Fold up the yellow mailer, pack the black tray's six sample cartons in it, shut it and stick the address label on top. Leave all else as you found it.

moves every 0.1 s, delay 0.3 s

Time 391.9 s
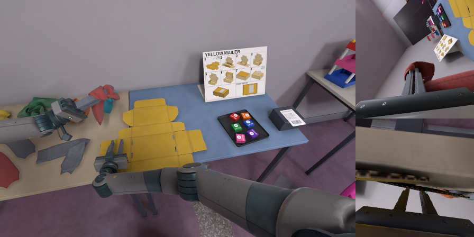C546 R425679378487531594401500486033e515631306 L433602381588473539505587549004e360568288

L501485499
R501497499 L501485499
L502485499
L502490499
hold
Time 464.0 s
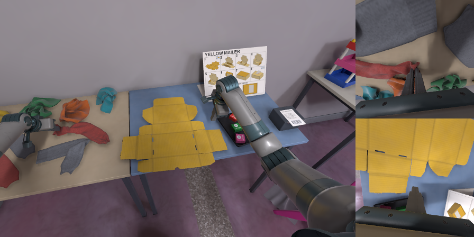C546 R547668407497597523487477596000e586629318 L338680399488582555402500479004e368602281

L505499499
hold
hold
hold
L501498499500500500516
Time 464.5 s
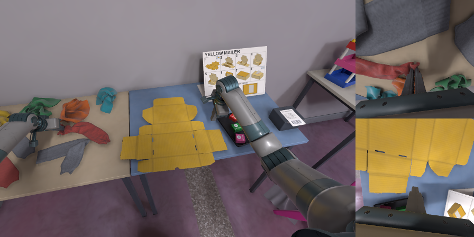C546 R547668407497597523487477596000e586629318 L342681400488583555402500479004e369603281

hold
hold
hold
hold
hold
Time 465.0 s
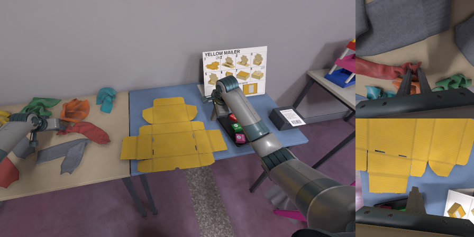C546 R547668407497597523487477596000e586629318 L342681400488583555402501479020e369603281

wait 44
L501498499501500500512
hold
hold
hold
L501495498
L501488498
L501479498
L502469498
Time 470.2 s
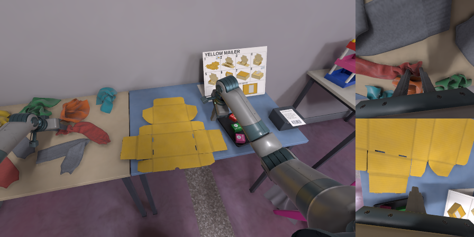C546 R547668407497597523487477596000e586629318 L342681400489582556402501479032e368603281

L503467498
L504469498500501501500
L503478498
L502488499
hold
